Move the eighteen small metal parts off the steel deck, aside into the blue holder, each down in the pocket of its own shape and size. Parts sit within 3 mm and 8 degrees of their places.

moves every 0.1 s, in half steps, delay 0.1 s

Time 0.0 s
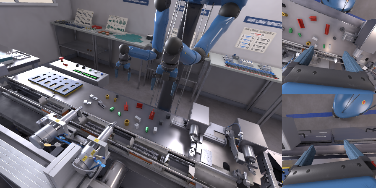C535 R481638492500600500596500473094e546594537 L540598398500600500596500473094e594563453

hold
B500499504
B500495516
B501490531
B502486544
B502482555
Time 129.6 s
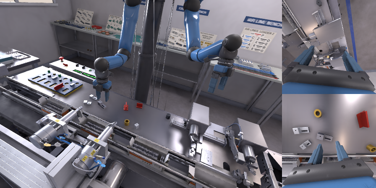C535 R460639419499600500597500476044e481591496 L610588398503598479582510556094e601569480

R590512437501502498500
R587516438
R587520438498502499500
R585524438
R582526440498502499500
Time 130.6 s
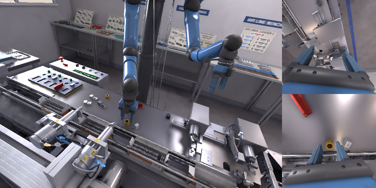C535 R499648391500600500596500473044e492579470 L610588398503598479582510556094e601569480

hold
hold
R500500500
hold
hold
hold
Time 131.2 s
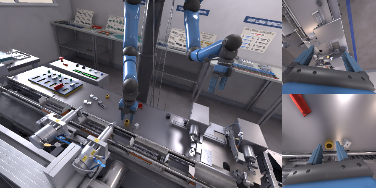C535 R499648390500600500596500473044e492578470 L610588398503598479582510556094e601569480

R500498500
hold
R502500501
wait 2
R499508497
R497518497
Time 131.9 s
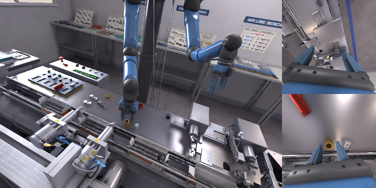C535 R499648390500600500596500473044e493578469 L610588398503598479582510556094e601568480

R499518497
R500514500
R500508500
hold
hold
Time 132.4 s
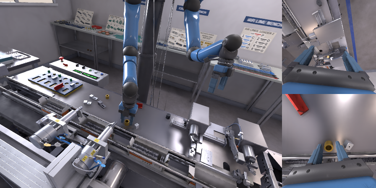C535 R499653390500600500596500473044e493577468 L610588398503598479582510556094e601569480

R499500502
hold
hold
R500500500500500500460
R500500500500500500460
R500498500500500500460
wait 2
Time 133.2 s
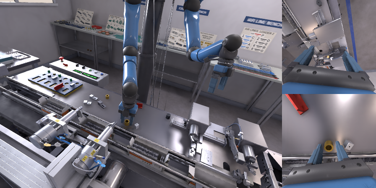C535 R499653390500600500596500473038e493577468 L610588398503598479582510556094e601569480

R501500503500500500469
hold
hold
R500492500
R500478500
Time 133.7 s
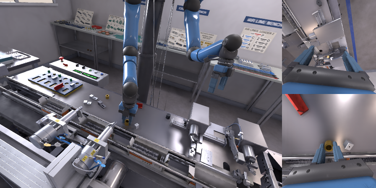C535 R499652390500600500596500473028e493577468 L610588398503598479582510556094e601568480

R500462500
R499454502
R497460501
R497476501
R498490499
